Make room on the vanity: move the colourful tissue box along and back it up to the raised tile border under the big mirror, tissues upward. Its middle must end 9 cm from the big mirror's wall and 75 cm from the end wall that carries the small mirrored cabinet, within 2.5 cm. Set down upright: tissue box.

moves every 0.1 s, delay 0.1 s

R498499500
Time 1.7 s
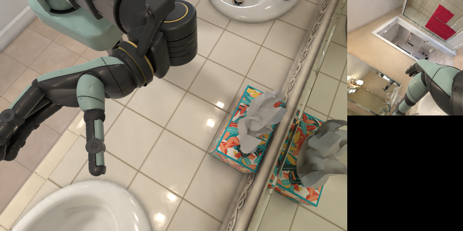C572 R468554251486492401401501514096t515488623i521606624m504606625r487607622e485567315

R501499501500498502500
R506500503500494505500
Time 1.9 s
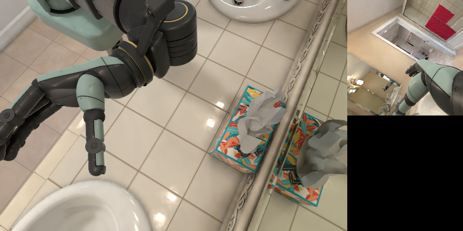C572 R468554251487492401401500513096t515488623i521606624m504606625r487607622e485567315

R514500507500489510500
R522501512500484515500
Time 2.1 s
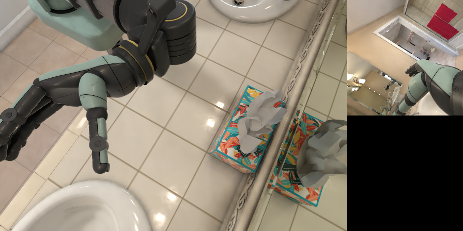C572 R471554253494492401400494507096t515488623i521606624m504606625r487607622e484569317

R531502517499479520500
R537503522499475525500
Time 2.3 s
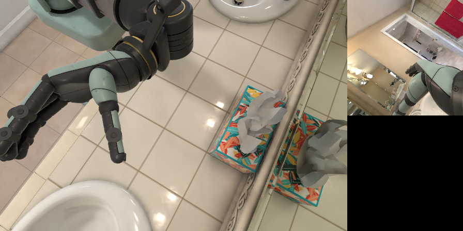C572 R477554255506491401402483495096t515488623i521606624m504606625r487607622e483571322

R542504527498473528500
R545505531498472530500
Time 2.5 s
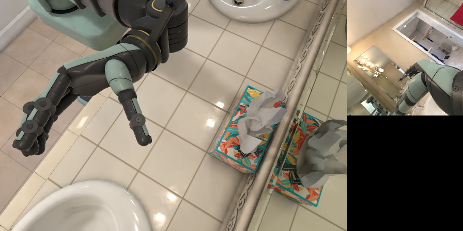C572 R485555260522493403408467481096t515488623i521606624m504606625r487607622e480575329

R546506533497473531500
R546507535496473532500
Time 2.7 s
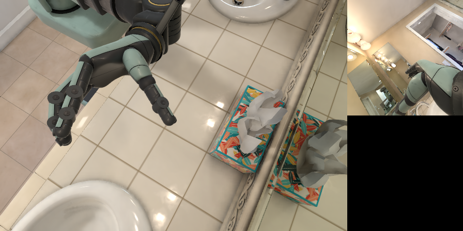C572 R493556265538497407419451469096t515488623i521606624m504606625r487607622e477578335

R545508536495474533500
R545510537494475533500
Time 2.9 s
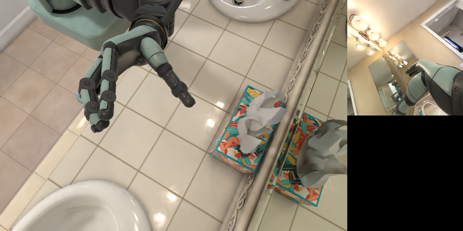C572 R501558271551503414434436460096t515488623i521606624m504606625r487607622e473581340

R544510537493476534500
R544511537492476534500
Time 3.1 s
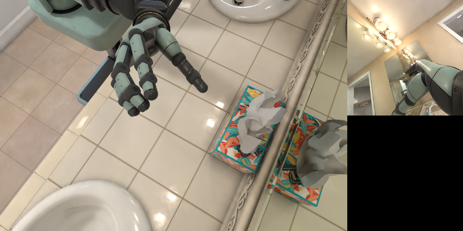C572 R509560278560510421454424455096t515488623i521606624m504606625r487607622e471582344

R543512536491477534500
R542514536490477534500
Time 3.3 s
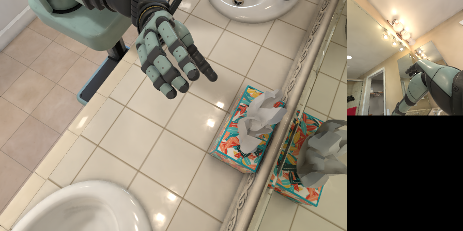C572 R515562283566517426470416454096t515488623i521606624m504606625r487607622e468583346

R540515537490478534500
R538517537489478534500
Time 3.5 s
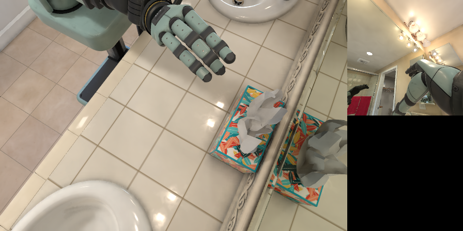C572 R524566290571528435498409458096t515488623i521606624m504606625r487607622e467582348

R536518538488478534500
R533520539487478533500
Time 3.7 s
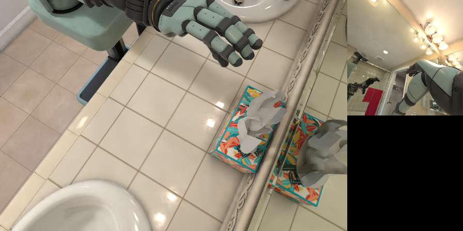C572 R529568295572535440514408463096t515488623i521606624m504606625r487607622e467581349

R530522539487479533500
R527523538487479533500
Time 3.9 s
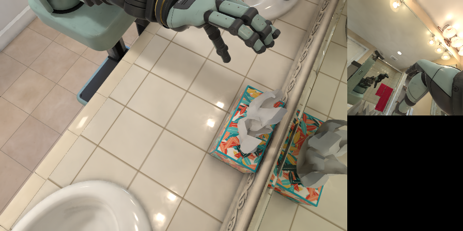C572 R535574303570547446540412476096t515488623i521606624m504606625r487607622e467580349

R525525536487479534500
R523528534487479534500
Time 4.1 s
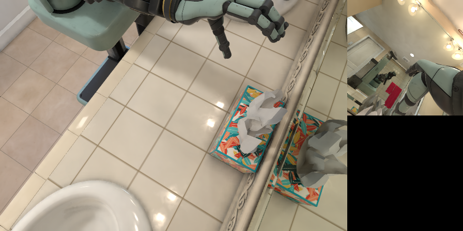C572 R540579310566556450559420488096t515488623i521606624m504606625r487607622e468578350

R522530531487478533500
R522533528488478533500
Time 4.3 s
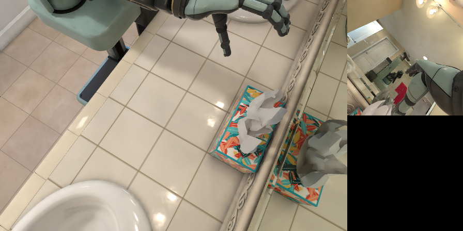C572 R542583314562562452570429498096t515488623i521606624m504606625r487607622e471576350

R522537523489478534500
R521541519490478534500
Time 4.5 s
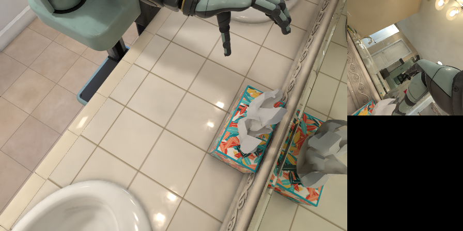C572 R546589318555570455582443512096t515488623i521606624m504606625r487607622e475574348

R518544513492479534500
R515546508493480533500
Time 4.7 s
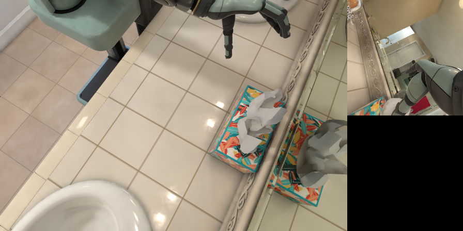C572 R549597321546578457589461525096t515488623i521606624m504606625r487607622e481573346

R512545503495483530500
R509542499497486526500
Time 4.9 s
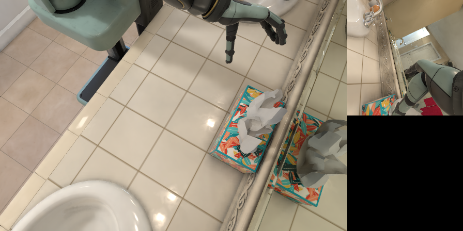C572 R551605322536583458591479536096t515488623i521606624m504606625r487607622e488572343

R505535497499489521500
R502527496500492516500
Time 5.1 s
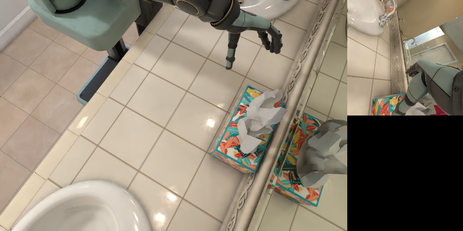C572 R553613321526588460590494543096t515488623i521606624m504606625r487607622e494573341

R500518497500495511500
R500509498500497506500
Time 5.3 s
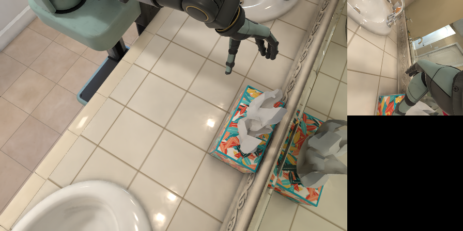C572 R553616321522589460589498546096t515488623i521606624m504606625r487607622e497574339

hold
hold
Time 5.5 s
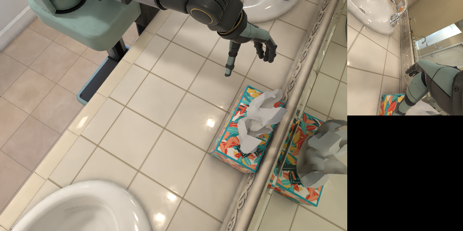C572 R553617321521589460588500547096t515488623i521606624m504606625r487607622e498575339

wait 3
R498498500
R497498499
hold
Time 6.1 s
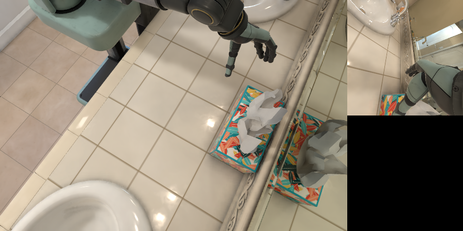C572 R553617321521590460588500547096t515488623i521606624m504606625r487607622e498574338

R498498499
hold
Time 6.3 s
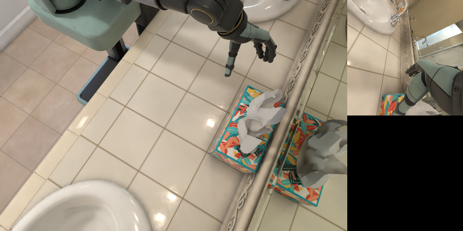C572 R552617321521590460588500547096t515488623i521606624m504606625r487607622e498574338

hold
R499500499
R501506496
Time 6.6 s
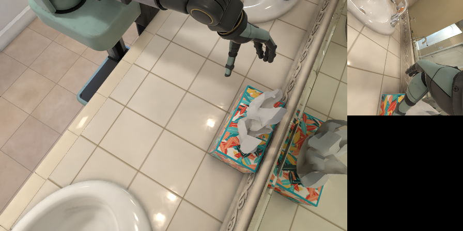C572 R552617321521590460588500547096t515488623i521606624m504606625r487607622e498574338

R503514491
R507526484
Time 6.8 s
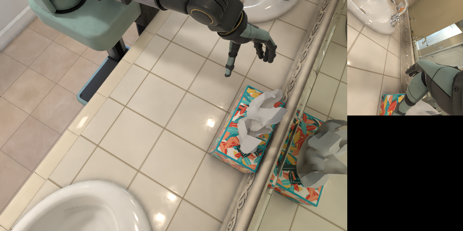C572 R553618320521589460588500547096t515488623i521606624m504606625r487607622e499576337

R510537479
R512543476
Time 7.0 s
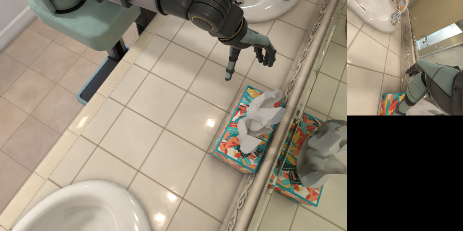C572 R555624317521590461588500547096t515488623i521606624m504606625r487607622e500580335

R512544475
R510538476
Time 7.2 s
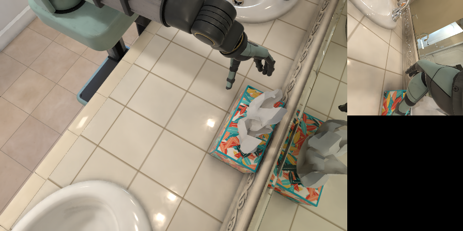C572 R556630314521590461588500547096t515488623i521606624m504606625r487607622e503586331

R508531478
R506522480
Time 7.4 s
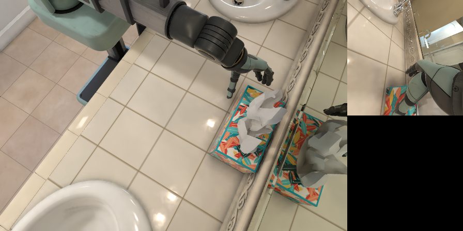C572 R558636310521590461588500547096t515488623i521606624m504606625r487607622e505591327

R504514481
R501507482
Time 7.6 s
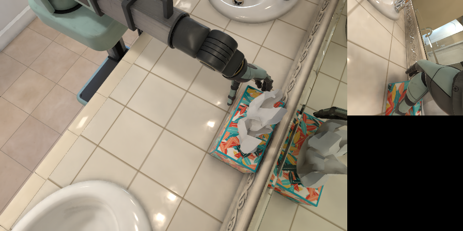C572 R560641306521590461588500547096t515488623i521606624m504606625r487607622e506594325

R497503483
R493500482
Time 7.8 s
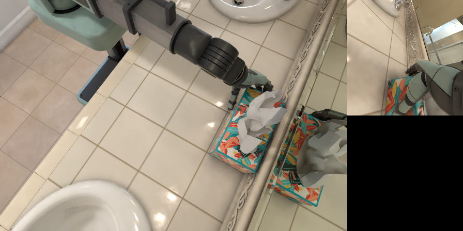C572 R560642303521590461588500547096t516488623i521606624m504606625r487607622e506595322

R489499480
R485499475
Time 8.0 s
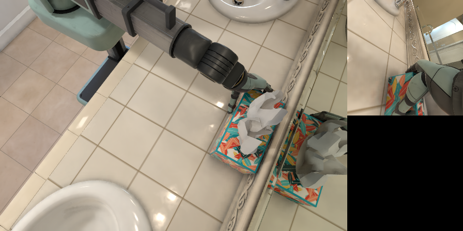C572 R559642300521590461588500547096t516488623i521606624m504606625r488608621e505595320

R480499469500499500500
R475499462
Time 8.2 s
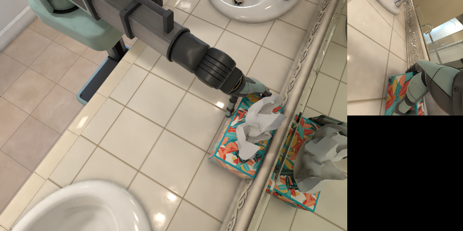C572 R557642297521589461588500547096t515488623i521606624m504606625r488608621e503595316

R470499454
R466499448r500498501
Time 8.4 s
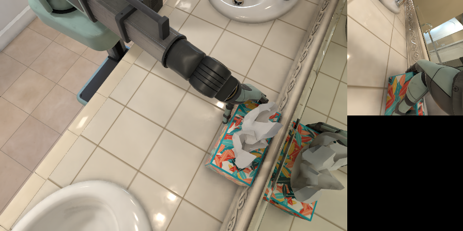C572 R553642291521590461588500548096t515488623i521606624m504606625r488608621e500595310

R465499445
R464499444499499499500
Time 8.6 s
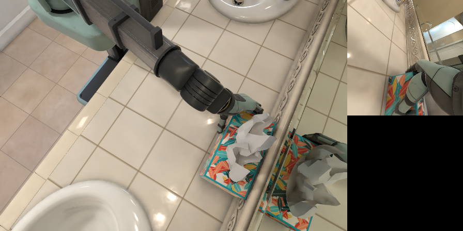C572 R546642280521590461588500548096t515488623i521606624m504606625r488608622e495595302

R464499443
R464499443r500498500
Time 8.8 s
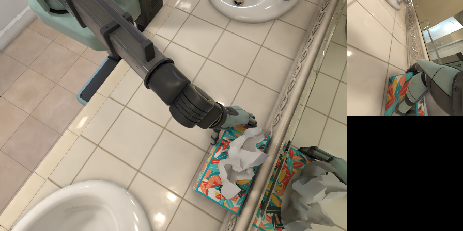C572 R542642273522589461588500548096t515488623i521606624m504606625r488607622e490595294

R465498443
R466499445
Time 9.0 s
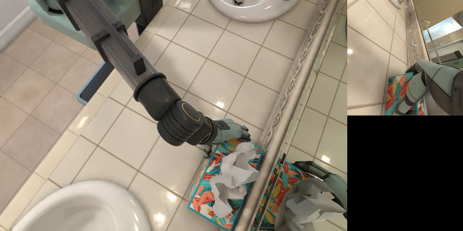C572 R536642263523589461587499549096t515488623i521606624m504606625r488607622e486595285

R469499447499500500500
R473499453
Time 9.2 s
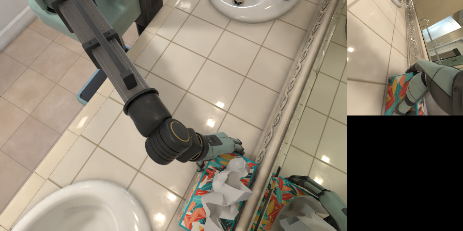C572 R529642252523589461587499549096t515488623i521606624m504606625r488606621e482595277

R478499460
R483499469
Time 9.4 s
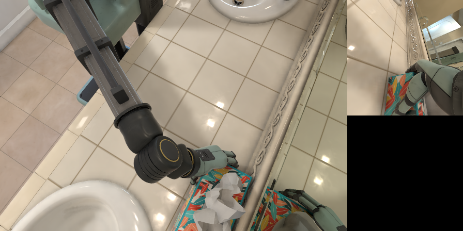C572 R526642247523589460587499549096t515488623i521606624m504606625r488607621e479595271

R487499477
R492499487
